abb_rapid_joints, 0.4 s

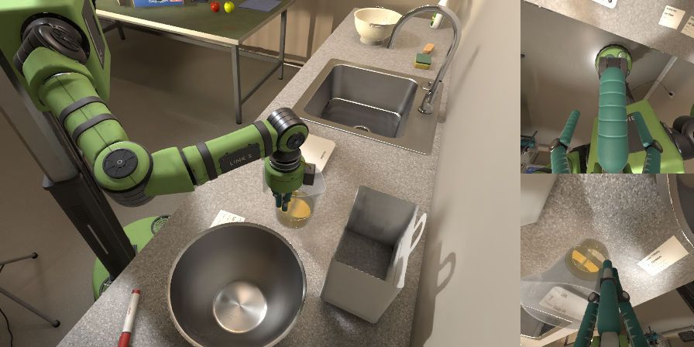R joints 41 65 -35 84 72 -93 67, 471 -459 101, 5 4 -100, -86 -51 -6, 6. L joints 123 3 -75 83 -57 109 -90, 346 -56 450, 0 0 -100, 0 -100 0, 102. Torso joints 854. Camera 274 -881 673, 22 67 -71, 95 -31 0
T_ROB_R: MoveAbsJ [41.0,65.1,-35.4,83.5,72.3,-92.7,67.2], vmax, fine, tool0;
T_ROB_R: g_MoveTo 6.4;
T_ROB_L: MoveAbsJ [123.3,3.2,-74.6,82.5,-57.4,108.6,-90.4], vmax, fine, tool0;
T_ROB_L: g_MoveTo 102.0;
Set_torso [854.5];

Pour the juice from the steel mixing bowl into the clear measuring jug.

T_ROB_R: MoveAbsJ [41.7,66.7,-34.0,85.7,73.8,-94.0,68.0], vmax, fine, tool0;
T_ROB_R: g_MoveTo 0.0;
T_ROB_L: MoveAbsJ [123.3,3.4,-74.5,82.9,-57.3,108.6,-90.2], vmax, fine, tool0;
